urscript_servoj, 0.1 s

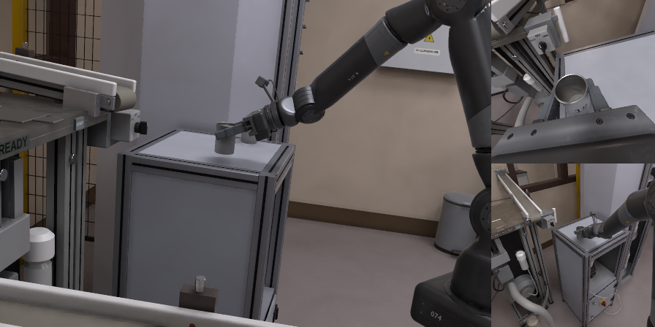R joints 79 18 3 117 122 30 40, 301 -614 1034, 61 -67 -42, -74 -68 0, 51. Camera 1055 442 1288, -60 -76 -24, -80 60 10
servoj([1.3754, 0.3218, 0.0525, 2.0416, 2.1246, 0.5240, 0.7049])
rq_move(138)

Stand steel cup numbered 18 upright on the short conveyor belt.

servoj([1.3906, 0.2748, 0.0683, 2.0180, 2.0110, 0.5076, 0.8236])
rq_move(156)
